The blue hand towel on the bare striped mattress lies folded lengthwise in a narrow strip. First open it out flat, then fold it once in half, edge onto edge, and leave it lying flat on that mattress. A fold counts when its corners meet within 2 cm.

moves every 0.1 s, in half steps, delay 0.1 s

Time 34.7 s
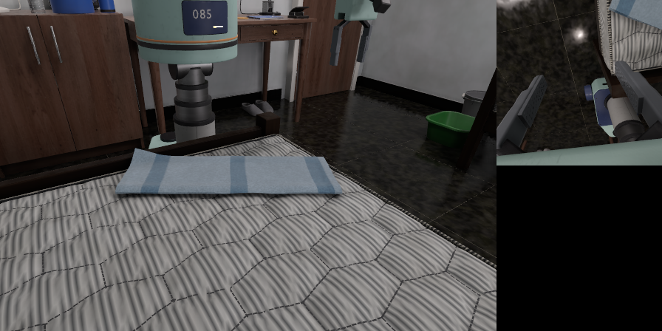C531 R559538437500600500415500447080e523397472

hold
R500502500
R500512500e500514500
R500526500e500528500
R500542500e500542500
R500552500e502552498
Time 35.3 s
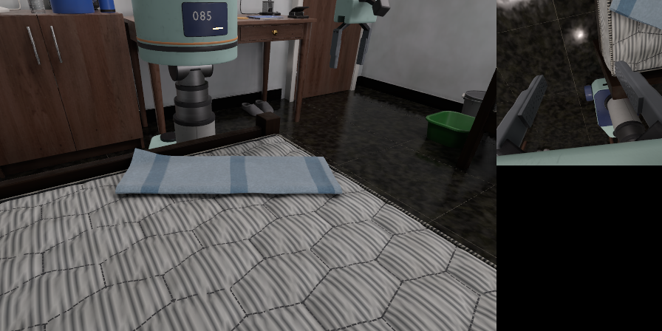C531 R559541437500600500415500447080e523402472

R500558500e503556497
R500554500e502552498
R500546500e500546500
R498544500e500546500
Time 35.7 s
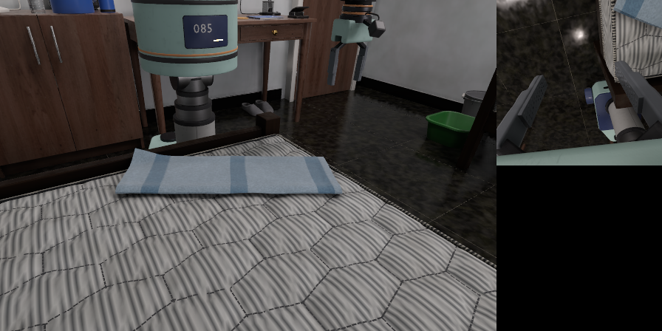C531 R559551437500600500415500447080e524411471

R498546500e500546500
R498546500e500546500
R500544500e500546500
R500544500e500546500
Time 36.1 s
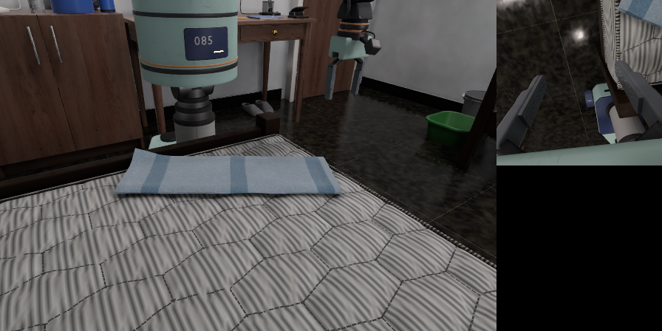C531 R559560437500600500415500447080e524420471

R500544502e500546500
R500546502e500546500
R500544500e500546500
R500544500e500546500
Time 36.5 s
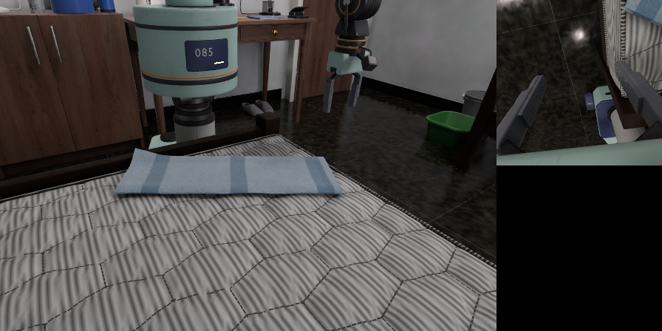C531 R559568437500600500415500447080e524428471

R500540500e498542502
R500532500e497536505
R498520500e497524503
hold
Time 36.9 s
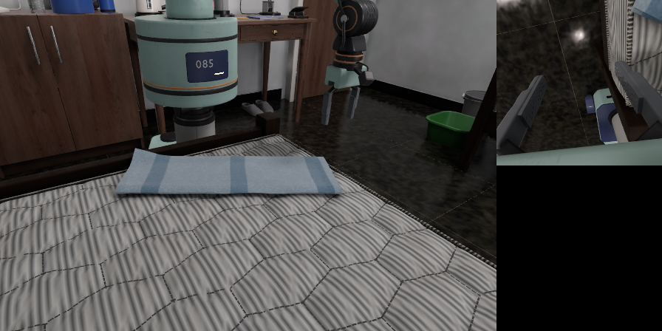C531 R559575437500600500415500447080e523435472

R500500500
hold
hold
hold
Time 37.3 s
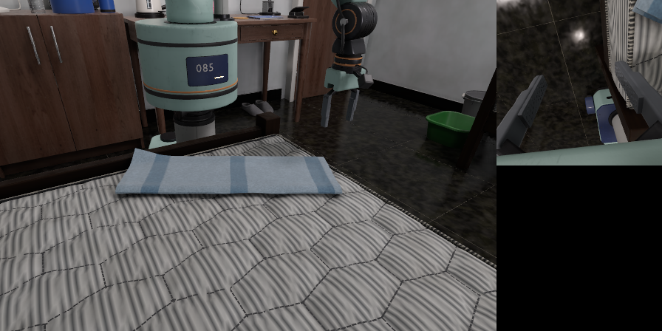C531 R559576437500600500415500447080e523435472

R498500498500498500491
R491502486500494500500
R481506469500488500473
R466512448500478500500
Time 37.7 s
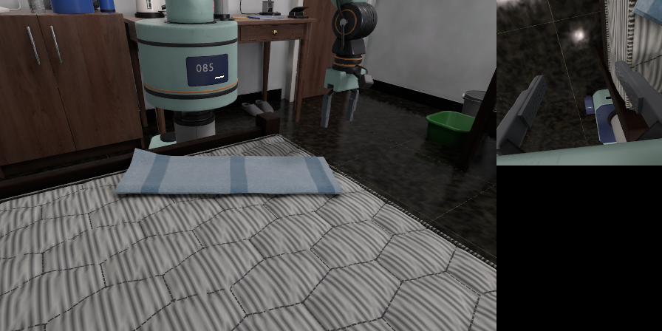C531 R558576436500600500417500445066e522436470

R456516432500470500478
R448518421500464500500
R444518414500462500475
R444518414500462500500
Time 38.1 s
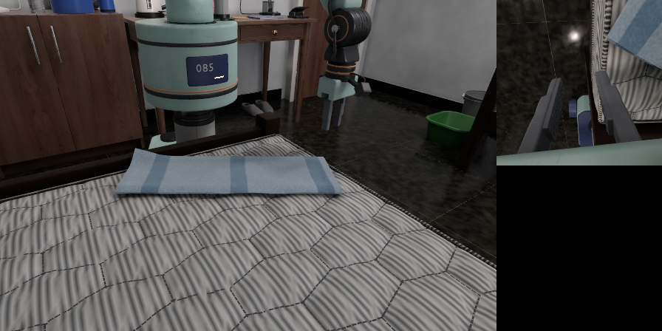C531 R550579423500600500429500430029e514440459

R445520418500462500488
R454526432500468500500
R464532447500474500500
R478536464500480500500
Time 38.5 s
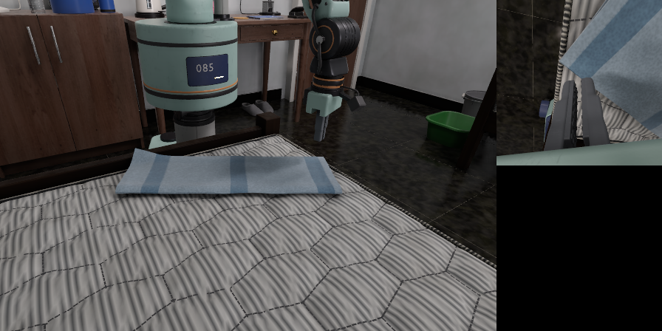C531 R541583409500600500446500416005e506446449

R487534476500486498500
R491522488500492498500
R497510495500496500504
R500502500500500500504
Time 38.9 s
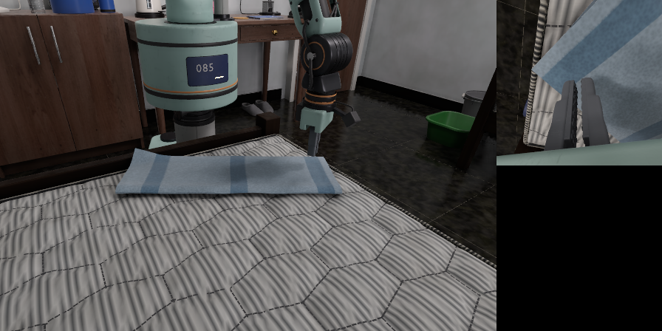C531 R538589405500600500453501412005e504450446

R500500500498500500504
hold
hold
hold
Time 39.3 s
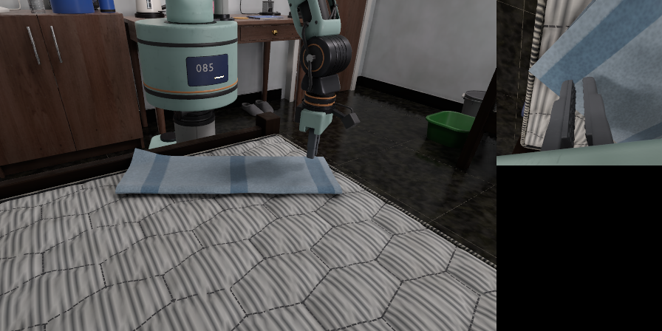C531 R538589405500600500454500411008e504450446

hold
hold
R500498502500500500503
R500498502500500500503
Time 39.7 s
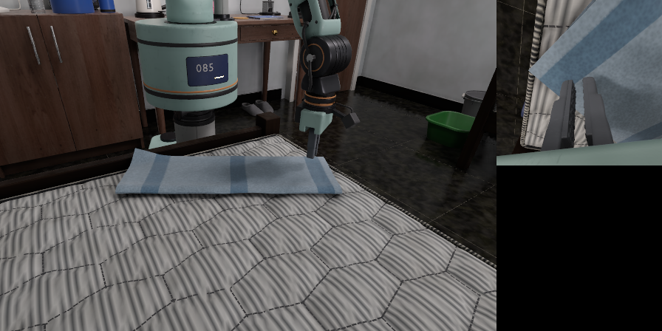C531 R538589405500600500454500411008e505450446

R500498500500500500503
R500500500500500500496
hold
hold
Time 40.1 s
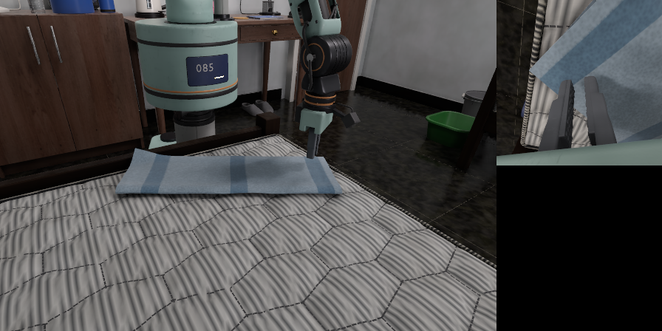C531 R539589405500600500454500411011e505450446

hold
hold
R500502500
R500506500
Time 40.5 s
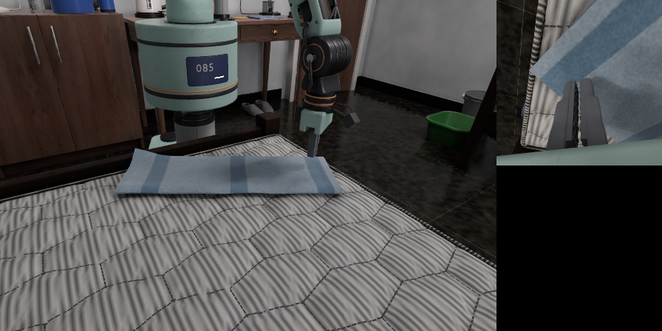C531 R539589405500600500454500411003e505450446

R500510500
R500512500
R500512500
R500512500
